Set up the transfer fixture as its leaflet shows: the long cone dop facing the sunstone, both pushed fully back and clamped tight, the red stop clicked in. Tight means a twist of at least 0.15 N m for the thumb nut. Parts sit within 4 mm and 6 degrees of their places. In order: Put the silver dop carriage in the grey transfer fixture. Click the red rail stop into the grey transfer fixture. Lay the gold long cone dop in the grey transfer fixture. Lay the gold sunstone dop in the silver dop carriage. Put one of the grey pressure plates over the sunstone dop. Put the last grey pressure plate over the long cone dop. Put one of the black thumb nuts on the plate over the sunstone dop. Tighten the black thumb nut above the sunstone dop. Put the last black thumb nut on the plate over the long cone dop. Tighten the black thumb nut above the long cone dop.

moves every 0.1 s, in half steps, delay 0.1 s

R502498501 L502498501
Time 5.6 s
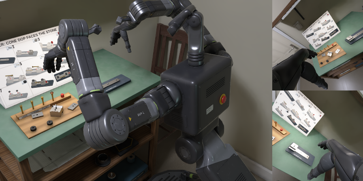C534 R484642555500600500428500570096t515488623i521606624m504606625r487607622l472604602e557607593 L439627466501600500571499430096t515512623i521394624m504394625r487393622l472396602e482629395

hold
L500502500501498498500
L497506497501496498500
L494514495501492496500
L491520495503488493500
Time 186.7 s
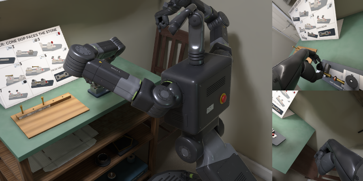C534 R535641609500600500428500570000t522544580i518548625m506544575r490540566l478538559e614632620 L452685549501600502599499512036t514479624i524428625m506428625r490460566l479461559e451619478

L503496497497378500500e552466586
L504498495498378499500e546480573
L503498497500394500500e539486557
L501500498500436500500e523494535
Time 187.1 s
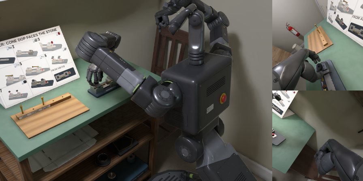C534 R535641609500600500428500570000t522544580i518548625m506544575r490540566l478538559e614632620 L452685548500600501558500581036t514479624i524428625m506428625r490460566l479461559e460614495

hold
L501498496
hold
Lt501498500i500502500m500501500
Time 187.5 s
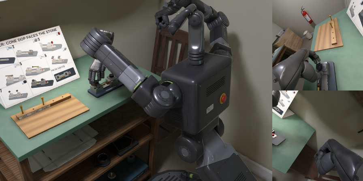C534 R535641609500600500428500570000t522544580i518548625m506544575r490540566l478538559e614632620 L452685547499600500533500594036t514479624i524428625m506428625r490460566l479461559e463613499

Lt501495500i500505500m500505500
hold
Lt500496500i500505500m500505500
Lt500496500i500505500m500505500
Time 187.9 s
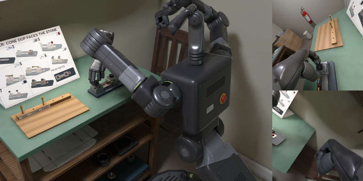C534 R535641609500600500428500570000t522544580i518548625m506544575r490540566l478538559e614632620 L452685547499600500534500594028t515475624i524432625m506432625r490460566l479461559e463613499

Lt500496500i500505500m500505500
Lt500501500i499505500m500505500
L500498497i499501500m500505500
Lm500502500
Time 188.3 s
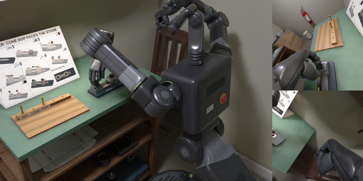C534 R535641609500600500428500570000t522544580i518548625m506544575r490540566l478538559e614632620 L452685548499600500534500594021t515473625i524437626m506438625r490460566l479461559e463613499

L500498497500512500500t500493499i500504499m500502499
L501498498500530500500t501488498i499506499m500503498r500500497l500499498
L500498497501560498500t500490498i499505498l501500497
L500498497501588498500t500490498i499506498m500504498r500500497l501499497e495476462
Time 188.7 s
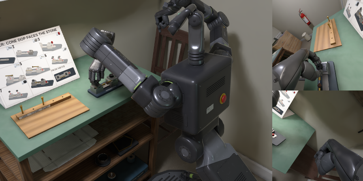C534 R535641609500600500428500570000t522544580i518548625m506544575r490540566l478538559e614632620 L452685548500600500542500591019t515472624i524438626m506439625r490460565l479461559e463612498

L500498497503606500500r500500497l501499497e490474446
L501498498502612501500t500489497i499507498m500505498r500500497e486478435
L501498498500612500500t500488497i499508498r500500497l500500498e478488423
L501496498500612500500t500486496i499509497m499506497r500500497l500500498e474498415
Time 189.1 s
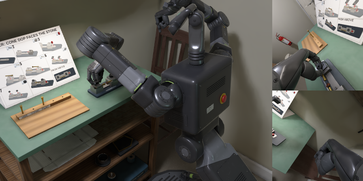C534 R535641609500600500428500570000t522544580i518548625m506544575r490540566l478538559e614632620 L452686548500600501588499548018t516471624i524438626m506439625r490460561l479460555e461608489

L501496498500614500500t500487496l500500498e470508401
L501498498503614500500r500499498l500499498e468520394
L501498498501612498500e467532391
L503496497501610498500e470542394
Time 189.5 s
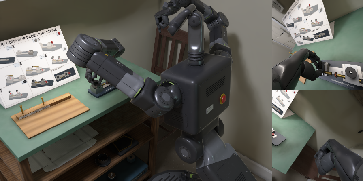C534 R535641609500600500428500570000t522544580i518548625m506544575r490540566l478538559e614633620 L453686549501600500597499474017t515471624i524438625m505439625r490460558l479460552e455609471

L503498497500608500500r499499499l500499499e476550403
L503498497501602498500e482550418
L503498497501596498500e486546437
L503496497501590498500t501488497i498510497r500498499e484552456
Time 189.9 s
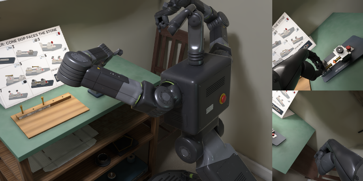C534 R535641609500600500428500570000t522544580i518548625m506544575r490540566l478538559e614633620 L453686549501600499555499417017t515470624i525438625m505439625r490459557l478458551e450617453

L504498498501588498500e476574473
L503498497501588498500e470594489
Re500500500 L503498497500588497500e472598506
L501498496500594497500e475592528
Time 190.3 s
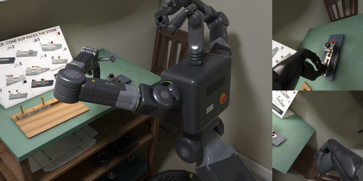C534 R535641609500600500428500570000t522544580i518548625m506544575r490540566l478538559e614632620 L454686549500600499499499400017t514470624i524438625m505439625r490457556l478458551e446630446

L501498496498602496500e480570550
L501498496500610497500e485546573
L501498496500614497500e491524588
L503498497500596497500
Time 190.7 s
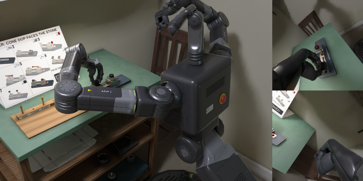C534 R535641609500600500428500570000t522544580i518548625m506544575r490540566l478538559e614632620 L454686548499600499438499422017t514470624i525438626m505439625r490457556l478458551e442644454

L503498497498558496500
L501496496t503490497i498509497m501505498
Lt502492498i498508497m501504499
Lt502491497i498509497
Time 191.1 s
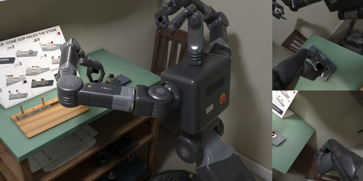C534 R535641609500600500428500570000t522544580i518548625m506544575r490540566l478538559e614632620 L454686548500600499410500456017t515470624i524438626m506439625r490457556l478458551e442646465

Lt502492498i498507498
L501498496500496500500t501497499i499503499m500502499
L501496496500490500500t500501500i501500500m500500499
L501496496500474500500t500501500i501499500m500499500
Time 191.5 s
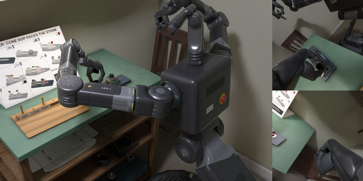C534 R535641609500600500428500570000t522544580i518548625m506544575r490540566l478538559e614632620 L454685548500600499411500455019t515471624i524437626m506438625r490457556l478458551e442646465

L501498496497456500500t500501500i500498500m500498500
L501498496497426500500t500502500i499498500m500498500e504488438
L501500496500400500500t500505500i499494500m500495500r500501501l500500501e508478424
L500498497502390501500t501506500i500492499m500492499r500503503l500502504e513466423
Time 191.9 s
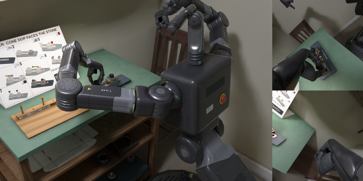C534 R535641609500600500428500570000t522544580i518548625m506544575r490540566l478538559e614633620 L454685548500600498432498427024t514473624i524435626m506434625r490457556l478458551e442645458

L503498500503396500500t501504500m500493499r500502506l500501503e514462444
L503494500503402500500i500497500m500497500r500501506l501502505e513460464
L504500498501406498500r500500503l500500503e508468484
L502496501500408500500r500500502l500500503e506468502
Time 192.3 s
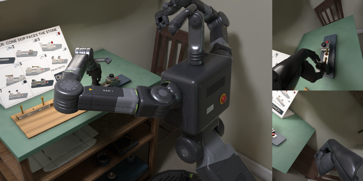C534 R535642608500600500428500570000t522544580i518548625m506544575r490540566l478538559e614632620 L454686548501600499494499400036t515478624i524427625m506427625r490460562l478460556e444638446

L502496501500406500500i500501500r500500502e506456521
L503498500500404500500l501500502e506454541
L501496498500400500500r500500502e506454559
L500496500500390500500e506456585
